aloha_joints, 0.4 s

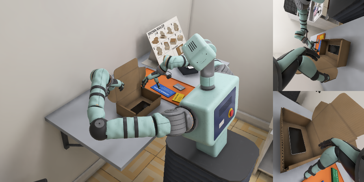R joints 56 64 -40 127 83 -84 59, 470 -147 108, 2 1 -100, 82 57 2, 81, tips 13 -11 103, 18 89 104, 3 89 105. L joints 75 66 -44 103 137 -79 -49, 514 133 216, 40 -20 -89, 39 92 -3, 57, tips 12 -4 104, 18 -74 105, 4 -74 105. Torso joints 205. Base. Camera -336 1014 1098, 50 -63 -59, -78 -62 0
[1.312, 1.157, -0.776, 1.792, 2.389, -1.370, -0.862, 0.71, 0.012, -0.004, 0.104, 0.018, -0.074, 0.105, 0.004, -0.074, 0.105, 0.972, 1.112, -0.701, 2.217, 1.454, -1.458, 1.037, 1.00, 0.013, -0.011, 0.103, 0.018, 0.089, 0.104, 0.003, 0.089, 0.105, 0.205, 0.000, 0.000, 0.000]

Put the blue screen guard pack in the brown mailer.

[1.309, 1.155, -0.778, 1.790, 2.386, -1.369, -0.864, 0.71, 0.013, -0.004, 0.104, 0.018, -0.074, 0.105, 0.004, -0.074, 0.105, 0.832, 1.231, -0.563, 2.105, 1.740, -1.280, 0.409, 1.00, 0.013, -0.010, 0.103, 0.018, 0.089, 0.104, 0.003, 0.089, 0.105, 0.206, 0.000, 0.000, 0.000]
